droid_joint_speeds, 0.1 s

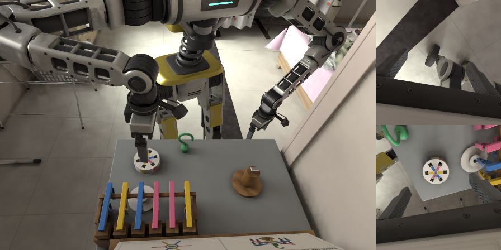R joints 88 80 -99 138 -99 83 -4, 285 -280 935, 0 0 -100, 88 -47 0, 110. L joints 48 54 -117 107 -147 48 -82, 219 250 642, 0 0 -100, 26 -97 0, 110. Torso joints 435. Base. Camera 642 -372 1405, -57 34 -74, 43 90 7

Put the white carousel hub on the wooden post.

[-0.13, -0.03, -0.02, -0.04, -0.11, -0.06, 0.71, 0.00, 0.00, 0.00, 0.00, 0.00, 0.00, 0.00, 0.00, 0.00, 0.000, 0.000, 0.000, 0.00]
